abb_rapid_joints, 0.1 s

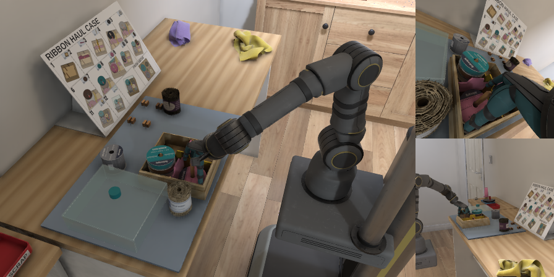R joints -15 1 27 115 -45 58 112, 421 187 63, 15 15 -98, 72 -69 0, 58, tips 12 -8 104, 13 87 104, 5 37 62. Torso joints 386. Base. Camera 180 770 749, 24 -70 -67, -95 -32 0
MoveAbsJ [-15.1,1.2,26.9,114.7,-44.5,58.4,112.1], vmax, fine, tool0;
g_MoveTo 57.5;
Set_thumb [12.0,-8.1,103.9];
Set_index [12.5,87.1,104.4];
Set_middle [5.1,36.9,62.3];
Set_torso [385.9];
Set_base [0.0,0.0,0.0];

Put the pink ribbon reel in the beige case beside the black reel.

MoveAbsJ [-13.8,0.6,25.5,106.7,-41.3,60.9,103.6], vmax, fine, tool0;
g_MoveTo 58.5;
Set_thumb [12.5,-9.2,104.0];
Set_index [12.6,87.8,104.1];
Set_middle [5.1,36.8,61.7];
Set_base [0.0,-0.2,0.0];
